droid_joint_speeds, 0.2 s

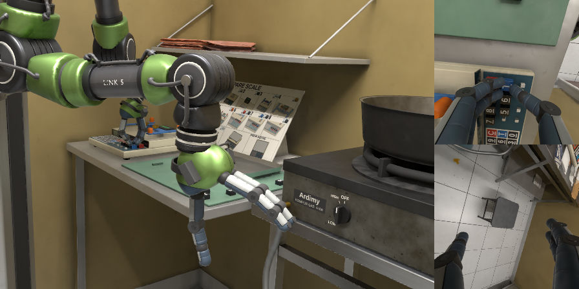R joints 35 -21 117 0 -100 0, 334 -398 149, 48 -34 -81, 66 -47 59, 126, tips 0 -75 146, 12 74 147, -12 74 147. L joints 72 17 63 -25 -108 -43, 167 647 63, 4 2 -100, -86 -51 -4, 8, tips 0 13 145, 12 -11 146, -12 -13 146. Torso joints 843. Base. Camera 185 -1006 423, 17 96 -21, 99 -16 5

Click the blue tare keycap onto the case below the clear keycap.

[0.03, 0.01, -0.01, 0.00, 0.00, -0.03, 0.00, 0.000, 0.000, 0.000, 0.000, 0.000, 0.000, 0.000, 0.000, 0.000, -0.02, -0.14, 0.35, -0.02, -0.17, -0.06, 0.79, 0.000, 0.047, 0.002, 0.000, -0.051, -0.002, 0.000, -0.038, 0.000, 0.001, 0.000, 0.000, 0.00]
